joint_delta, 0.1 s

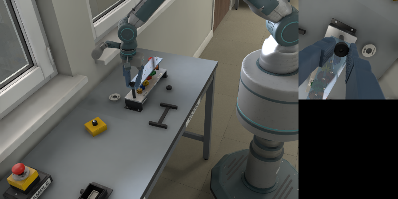R joints -44 43 92 -2 40 109, 487 424 129, 8 4 -100, 90 44 9, 25. Torso joints 170. Base. Camera -342 1108 858, 57 -55 -61, -73 -68 -8

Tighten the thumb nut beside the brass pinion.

R500498504499495506515 B500500500
